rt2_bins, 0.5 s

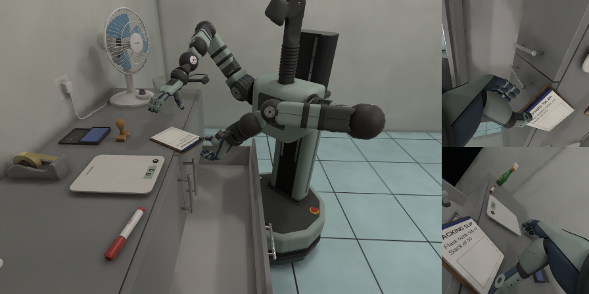R 510 -151 873, 27 8 -96, 92 27 29, 81, tips 13 -31 89, 17 109 91, 3 110 91, -10 110 89. L 485 1 791, 28 -95 -12, 3 -11 99, 42, tips 12 -12 104, 17 -66 106, 3 -67 105, -11 -67 102. Camera 921 584 1236, -56 -64 -53, -75 67 -1

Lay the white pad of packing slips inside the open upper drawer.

0 117 111 163 148 67 125 0 128 128 128 128 128 128 128 128 128 128 128 128 141 94 128 128 128 119 121 128 128 128 128 128 128 128 128 128 128 128 128
